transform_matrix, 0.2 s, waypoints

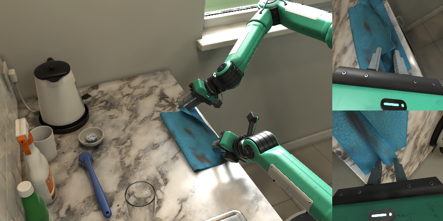R 548 -526 944, 63 -34 -70, 74 0 67, 27. L 533 -282 945, 10 -74 -67, -72 41 -56, 28. Camera 964 335 1697, -28 -72 -63, -93 37 0
right matrix: 0.229 0.744 0.627 0.548 0.940 -0.002 -0.341 -0.526 -0.252 0.668 -0.700 0.944; gripper: 0.027
left matrix: -0.692 -0.715 0.100 0.533 -0.535 0.414 -0.736 -0.282 0.485 -0.563 -0.669 0.945; gripper: 0.028

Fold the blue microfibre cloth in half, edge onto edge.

right matrix: 0.229 0.744 0.627 0.553 0.940 -0.002 -0.341 -0.525 -0.253 0.668 -0.700 0.948; gripper: 0.042
left matrix: -0.692 -0.715 0.101 0.539 -0.536 0.414 -0.736 -0.286 0.484 -0.563 -0.670 0.948; gripper: 0.042
